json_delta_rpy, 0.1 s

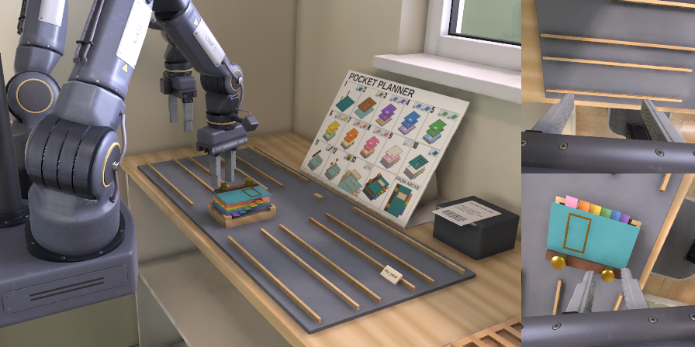R 412 29 93, -1 0 -100, -93 -37 1, 33. L 414 280 160, -1 0 -100, 1 -100 0, 85. Base. Camera -88 -1059 552, 45 82 -35, 88 -48 1

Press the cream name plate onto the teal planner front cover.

{"right": {"position": {"x": 1.4, "y": -5.7, "z": 10.5}, "rotation": {"roll": -0.7, "pitch": -0.2, "yaw": 0.5}, "grip": 0.51}}
